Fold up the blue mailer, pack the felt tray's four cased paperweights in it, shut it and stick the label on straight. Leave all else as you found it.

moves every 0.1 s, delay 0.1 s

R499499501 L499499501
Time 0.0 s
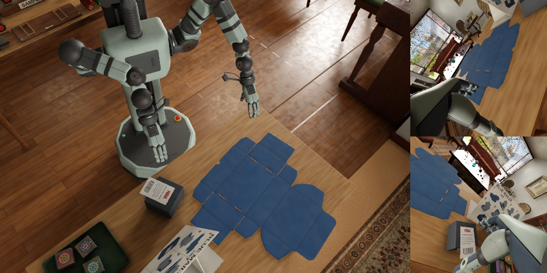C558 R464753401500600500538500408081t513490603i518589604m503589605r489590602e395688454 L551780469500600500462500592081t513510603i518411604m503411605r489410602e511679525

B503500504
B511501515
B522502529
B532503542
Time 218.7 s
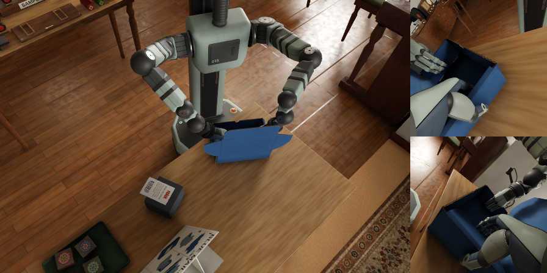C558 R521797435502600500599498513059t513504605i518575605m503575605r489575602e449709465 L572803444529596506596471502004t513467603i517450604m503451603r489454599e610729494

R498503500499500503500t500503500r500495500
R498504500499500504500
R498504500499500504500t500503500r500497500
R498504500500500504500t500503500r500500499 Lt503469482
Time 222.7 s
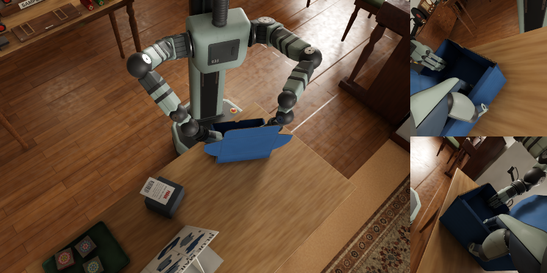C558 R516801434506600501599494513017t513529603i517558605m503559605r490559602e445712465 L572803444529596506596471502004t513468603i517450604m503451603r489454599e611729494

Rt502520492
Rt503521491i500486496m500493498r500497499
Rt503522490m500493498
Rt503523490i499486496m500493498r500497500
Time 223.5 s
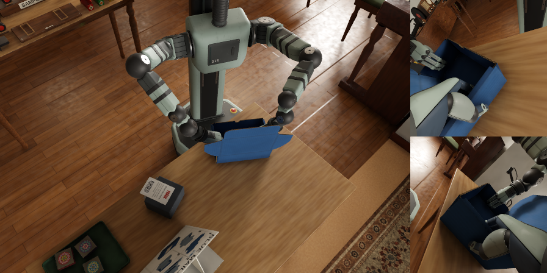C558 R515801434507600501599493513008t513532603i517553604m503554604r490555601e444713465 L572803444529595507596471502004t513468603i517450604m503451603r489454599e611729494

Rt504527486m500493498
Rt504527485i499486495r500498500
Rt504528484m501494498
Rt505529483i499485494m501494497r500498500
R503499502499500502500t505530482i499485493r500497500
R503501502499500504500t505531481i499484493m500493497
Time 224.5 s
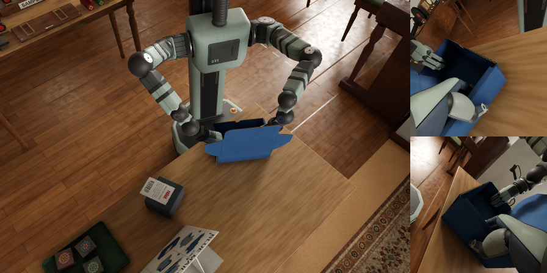C558 R515801434501600500599499513003t513534603i519550604m503551604r490551601e447711465 L572803444529595507596471502004t513468603i517451604m503451603r489454599e611729494

hold
R502504502500500501500
hold
hold
R503499502 L499498502
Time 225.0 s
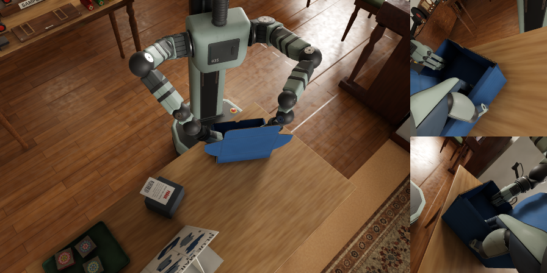C558 R515801434499600499599501513003t513534603i519550604m503550604r490551601e447711465 L572803444529595507596471502004t513468603i517451604m503451603r489454599e611729494

R503494502 L499493502
R506489503 L502488502
R510485505 L506485504
R516486507 L512486507
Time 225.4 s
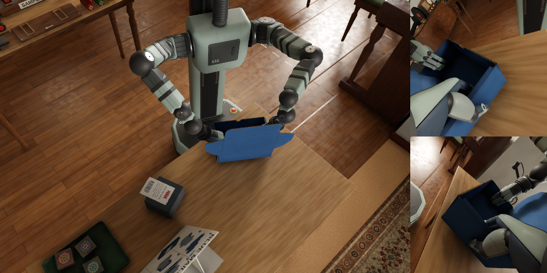C558 R517799434498600500599502513004t513534603i519550604m503551604r490551601e448710465 L574800445529595507596471502004t513468603i517451604m503451603r489454599e611728494

R521488508 L518489508
R524492508t506533478r500495498 L520492507
R523495507 L519495507
R518496506 L515497506
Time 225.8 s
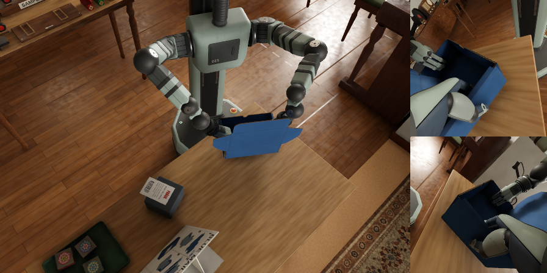C558 R525795437498600500599502513004t514534603i519550604m503551604r490551601e452707465 L582796447529595507596471502004t513468603i517451604m503451603r489454599e615725498

R512497505 L509498504
R507498503 L503499503
R503499502 L500499502
hold
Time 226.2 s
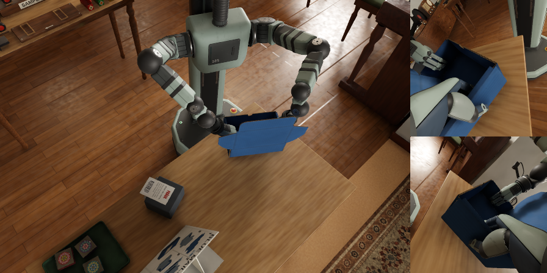C558 R529794438498600500599502513004t514534603i519550604m503551604r490551601e455707465 L586796449529595507596471502004t513468603i517451604m503451603r489454599e618724500

hold
hold
B501495503
B502487508
B503478515
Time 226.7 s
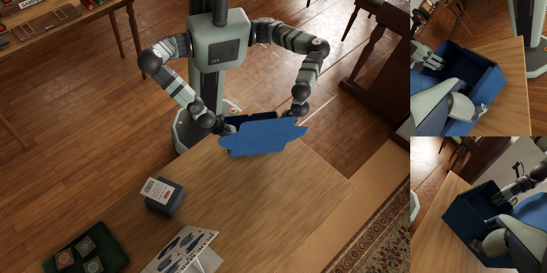C558 R529794437498600500599502514004t514534603i519550604m503551604r490551601e455707464 L586796449529595507596471503004t513468603i517451604m503451603r489454599e617724500

B504469521
B506461526
B508454530
B509447535
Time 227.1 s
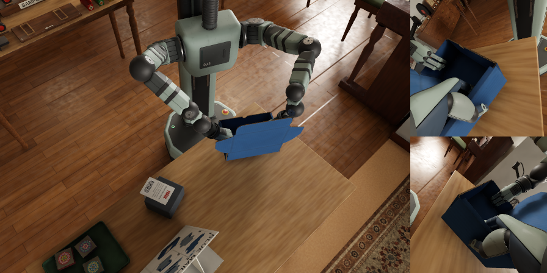C558 R523794432498600500598502521004t514534603i519550604m503551604r490551601e449707455 L579795447529595509595471509004t513468603i517451604m503451603r489454599e609724501

B510442539
B511437542
B511434544
B511433545
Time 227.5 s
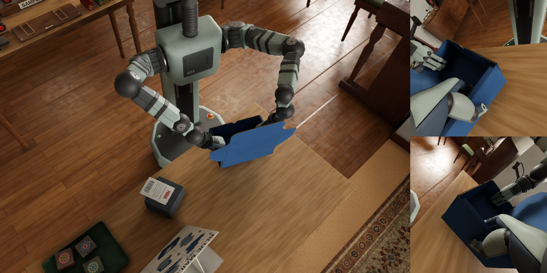C558 R515794422498600499595502532004t514534603i519550604m503551604r490551601e439707436 L569796443527595512593471521004t513468603i517451604m503451603r489454599e592724500

B512432545
B512432545
Rt505532479m500494498r501494497 B511434544
B511437543
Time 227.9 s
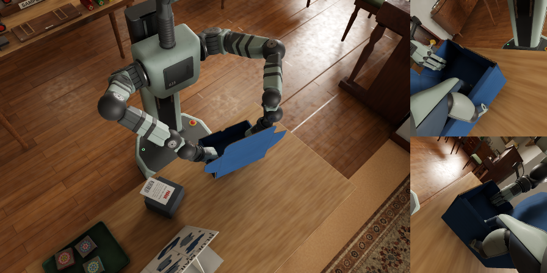C558 R507794409498600499589502545004t514534603i519550604m503551604r490551601e429707413 L557796437525595516590471533004t513468603i517451604m503451603r489454599e573724498

B510441539
B509447535
Rr500495498 B508453532
B507460527
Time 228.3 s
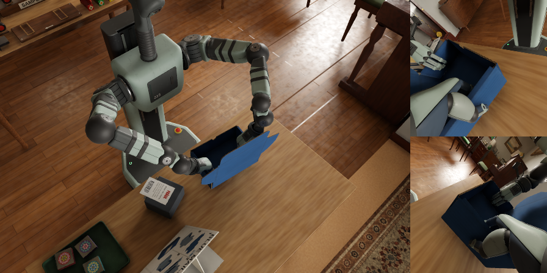C558 R501794397499600499584502555004t514534603i519550604m503551604r490550601e424707392 L548795431524595519585470543004t513468603i517451604m503451603r489454599e556724493

B505468521
B503477515
B502486509
hold
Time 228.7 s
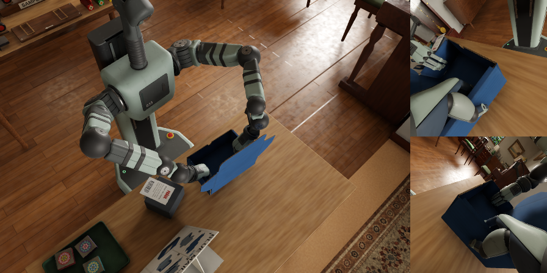C558 R499795391499600499580502560004t514534603i519550604m503551604r490551601e422707380 L544796428522595520582470548004t513468603i517451604m503451603r489454599e548724489

hold
R502499503 L499501501 B500500500
R501503502 L498505500
R499508501 L496509499
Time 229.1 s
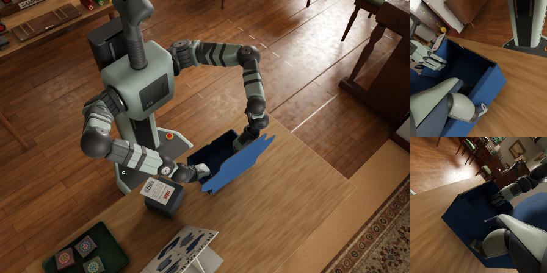C558 R500795391498600499580502560004t514534603i519550604m503551604r490551601e422707378 L544796428522595520582471549004t513468603i517451604m503451603r489454599e547724489

R500510501 L497512500
R501510502 L498512500
R501508502 L498510501
R501506502 L498508500
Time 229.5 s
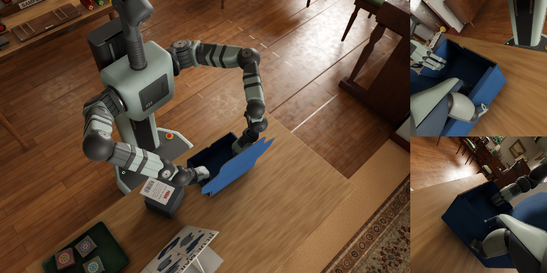C558 R499799391498600499580502560004t514534603i519550604m503551604r490551601e424709377 L544801428522595520582471549004t513468603i517451604m503451603r489454599e547726489

R501504502 L498505500
R500502502 L498503500
hold
hold
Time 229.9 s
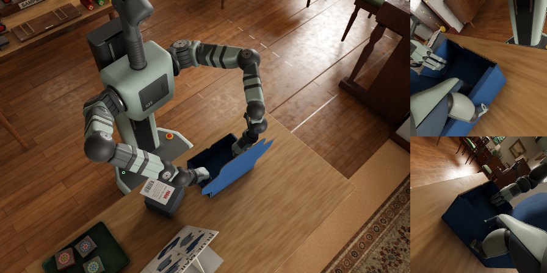C558 R499801391499600499580502560004t513534603i519550604m503551604r490551601e425710377 L544803428522595520582471549004t513468603i517451604m503451603r489454598e548728488

Rt502518492i498492497m501497499r500497499 Lt500483493i500508497m500502499r501504498
Rt501500500i500499500m500499500r500500501 Lt500501500i500501500m500501500r500501500
Rt500499500i500501500m500501500r500501500 Li500499500m500499500r500499500
Ri501501500
Rt500501499i500501500m500502500r500502499 Lt500499499i500499500m500498500r500498500
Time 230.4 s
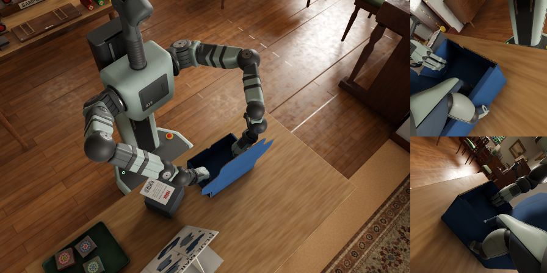C558 R500801391499600499580502560008t513531604i519551605m503551605r490551601e425710377 L544803428522595520582471549008t513471604i517450604m503451603r489453599e548728488

Rt500501499i500501500m500502500r500502500 Lt500500499i500499500m500498500r500498500
Rt500497499i500505500m500505500r500505500 Lt500504499i500495500m500495500r500495501
Rt500489500i500510500m500509500r500509501 Lt500511501i500488501m500491501r500489502
Rt500483501i499513501m500511501r500512501 Lt500517501i501485501m500487502r500487503
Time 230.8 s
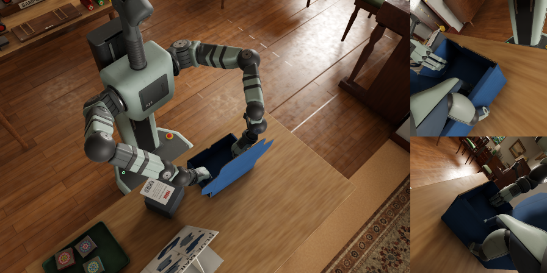C558 R500801391499600499580502560013t513529603i519554604m503555604r490555601e425710377 L544803428522595520582470549014t513473603i517446604m503447603r489450599e547728488

Rt500484501i499513501m500512501r500513501 Lt500520501i501486501m500486502r500484502
Lt500511500i501492500m501491500
Rm500504500r500504500 Lt500503500i500497500m501497500r500494500
Ri500501500 Lt500498500i500501500
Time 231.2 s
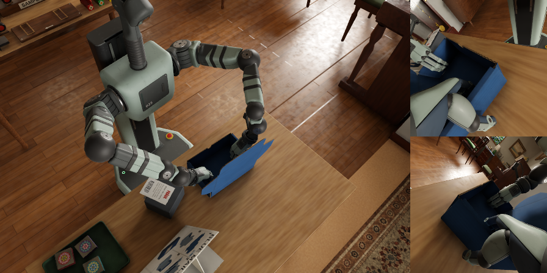C558 R500801391499600499580502560043t513512604i518568606m503568605r490569602e425710377 L544803428523595521582470548048t513492604i518431605m503432605r489433602e547728488

Ri500499500r500499500 Li500502500
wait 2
R500498500 L499497501498500502500
R500495500 L500493501496500506500
R499491501 L501489502493500509500
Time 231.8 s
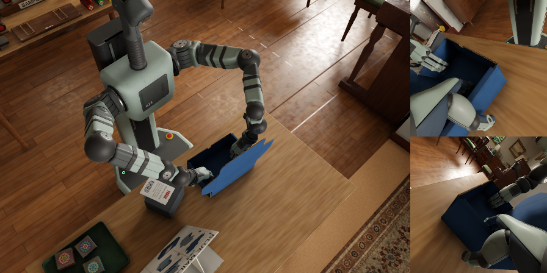C558 R500801391499600499580502560045t513511604i518568606m503568605r490568602e425710377 L544803428522596520583471549044t513490604i518432605m504433605r489432602e548728489

R499487502 L501485503492500510500
R500488502 L500486503494500508500
R499494501 L499492501497500504500
R499498500 L499498500
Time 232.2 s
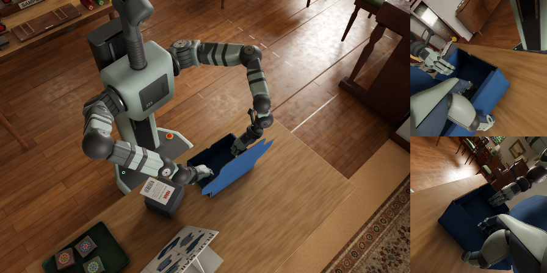C558 R500797391499600499580502560045t513511604i518568606m503568605r490568602e423708378 L544798428509599510585487551044t513490604i518432605m504433605r489432602e550728495

hold
hold
hold
hold
R498500500 L498499501
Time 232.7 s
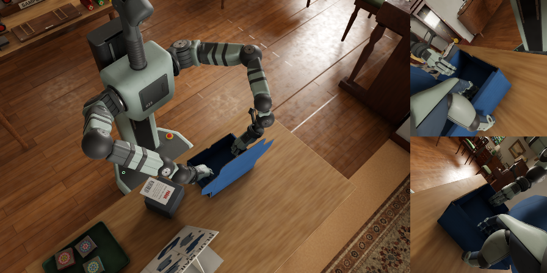C558 R500796391499600499580502560045t513511604i518568606m503568605r490568602e423707378 L544797428508599509585488551044t513490604i518432605m504433605r489432602e550728495

hold
hold
R499499501
hold
R499496501t500498501i500502500m500501500r500502500 L499497501
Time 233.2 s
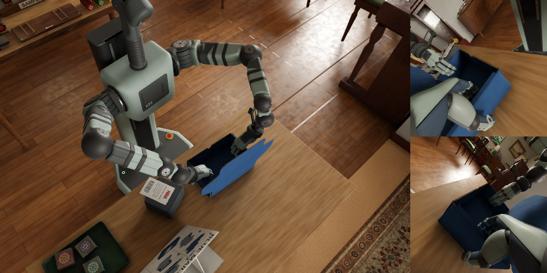C558 R500796391499600499580502560045t513511604i518568606m503568605r490568602e423707378 L544797428508599509585488551044t513490604i518432605m504433605r489432602e550728495

R499481500t500495501i500505500m500505500r500505500 L499487501498502501500
R498465500t500492500i500508500m500508500r500509500 L499476501497504502500
R493461500500502498500t500490500i500510500m500510500r500510500 L499471501496504502500
R487465498500505497500t500489500i500511500m500511500r500511500 L500473502496503502500e498492501
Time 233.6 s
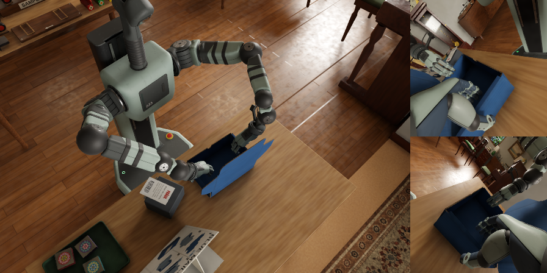C558 R499787391499600499580501560057t513505605i518574606m503574605r490575602e420704380 L544791428506600506587492548044t513490604i518432605m504433605r489432602e550726496

R475471493501507495500r500507500 L504475505497499502500
R465477488501508494500e448499499 L508478510498494503500
R462485486500511495500 L513480516498491503500
R464491484499513496500 L518483520497490503500
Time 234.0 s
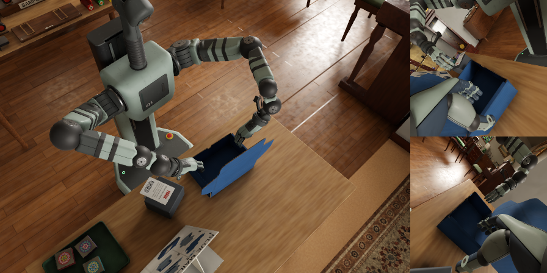C558 R488775387507600499586494550076t513495605i518584606m503583605r490583602e402700381 L546780431502600502586497552044t513490604i518432605m504433605r489432602e550722500

R464494481499514497500 L521488523497489503500
R465495478500514497500 L521492523497489504500
R464496475500514497500e454527502 L519495521497490504500
R463496473499514497500e453543498 L518496520498491503500
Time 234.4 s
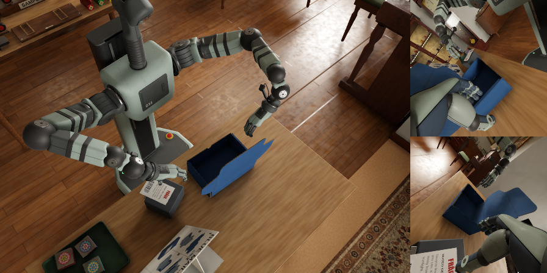C558 R472773378512599497595489531076t513495605i518584606m503584605r490584602e380704383 L555775440497600497576504565044t513490604i518432605m504433605r489432602e551723512

R464497472499514497500e458561495 L514497516498492502500
R464498471499514497500 L510499513499494501500
R462498469500515497500 L506500508499497501500
R460498468500516497500
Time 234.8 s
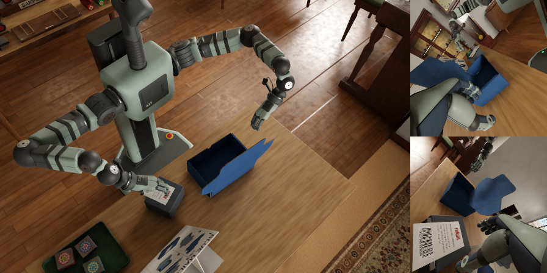C558 R457772366517598493598484510076t513495605i518584606m503584605r490584602e362730382 L561775446495600494569508572044t513490604i518432605m504433605r489432602e552725521

R460499470499516497500e488548508
R461499472499516498500
R460499474499518499500e489520513
R461498475499519501500e488509513
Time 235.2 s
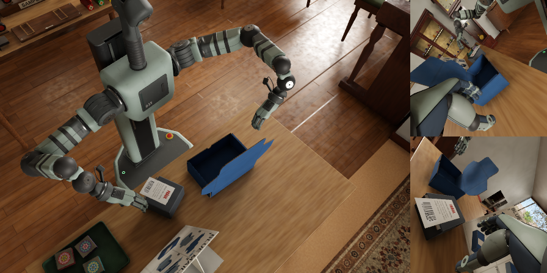C558 R441772353520597489597479487076t513495605i518584606m503584605r490584602e356753385 L561775446494600494568509572044t513490604i518432605m504433605r489432602e552725521

R462499475500519502500e489503512
R464500476500518501500e490501511
R465500477500518501500e490499511
R467501479500518502500e491498510
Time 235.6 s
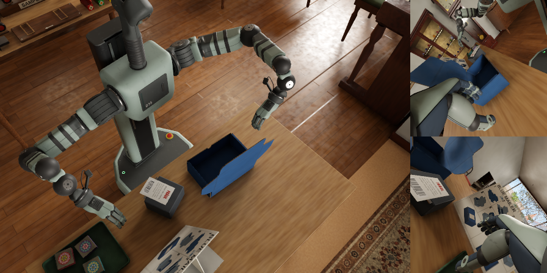C558 R424772342515598484590480461076t513495605i518584606m503584605r490584602e351757391 L561775446494600494568509572044t513490604i518432605m504433605r489432602e552725521

R469501480499517502500e492496509
R470501481499516501500e492495509
R472501483500515501500e492494509
R475501485500514501500e494493507
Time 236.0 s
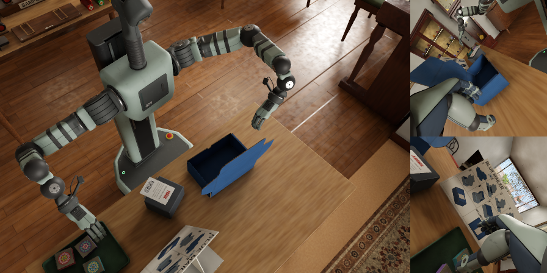C558 R410773333509598481577481439076t513495605i518584606m503584605r490584602e347756396 L561775446494600494568509572044t513490604i518432605m504433605r489432602e552725521

R478502486500513501500e495493506
R480502488499511501500
R483501491499509501500e496494504
R487500493500507500500
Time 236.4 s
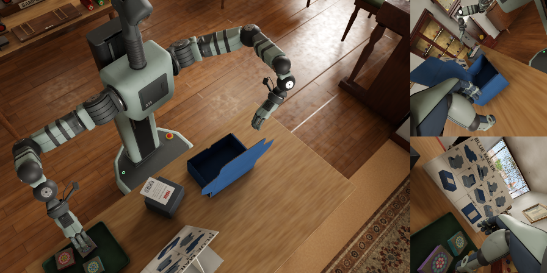C558 R401774327504598480565482426076t513495605i518584606m503584605r490584602e344753399 L561775446494600494568509572044t513490604i518432605m504433605r489432602e552725521

R493500497500504500500e498494502
hold
hold
hold
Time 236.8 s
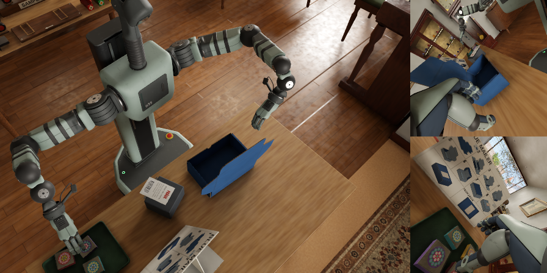C558 R398774325503598480561482423076t513495605i518584606m503584605r490584602e343751400 L561775446494600494568509572044t513490604i518432605m504433605r489432602e552725521

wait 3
L501499501
hold
L500500501
hold
hold
R495502485501501501500
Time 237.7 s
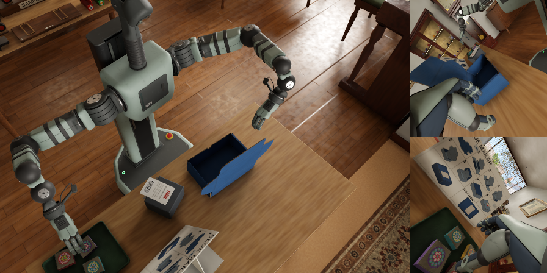C558 R398774325503598480562482423076t513495605i518584606m503584605r490584602e343751400 L562775446494600494568509572044t513490604i518432605m504433605r489432602e552725521

R490505469503502502500
R489509464503503502500
R489512466503503502500
R490515469503503502500
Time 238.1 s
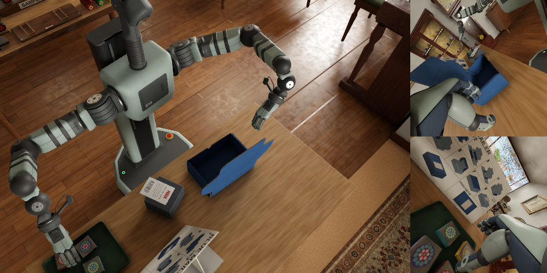C558 R395776314500599483560486421076t513495605i518584606m503584605r490584602e347748394 L562775446494600494568509572044t513490604i518432605m504433605r489432602e552725521

R491517471503503502500
R492520474503503502500
R493521477503503502500
R494524481503503502500
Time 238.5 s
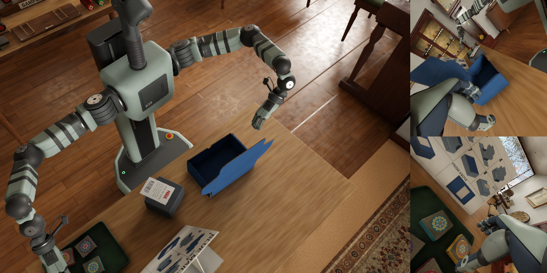C558 R391784301497599489557492418076t513495605i518584606m503584605r490584602e354745386 L562775446494600494568509572044t513490604i518432605m504433605r489432602e552725521

R496525485503502501500
R497524490503501501500
R498521494503501501500
R499517498
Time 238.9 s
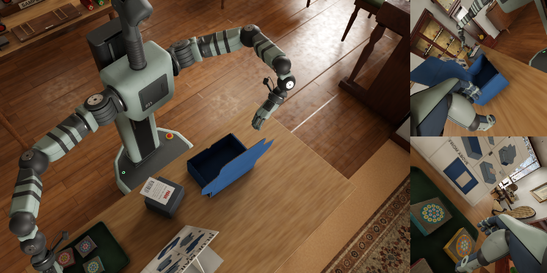C558 R388796294495600494554498416076t513495605i518584606m503584605r490584602e361744381 L562775446494600494568509572044t513490604i518432605m504433605r489432602e552725521

R500514501
R500512502
R499509502
R500506501
